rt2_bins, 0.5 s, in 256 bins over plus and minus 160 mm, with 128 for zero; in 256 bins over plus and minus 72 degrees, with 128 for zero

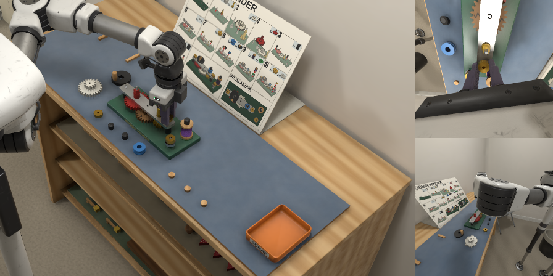R 638 -83 83, 0 0 -100, 96 28 0, 22. Base. Camera -184 -929 1235, 53 45 -72, 69 -72 5

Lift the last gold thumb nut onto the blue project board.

0 127 128 129 128 128 142 255 128 128 128
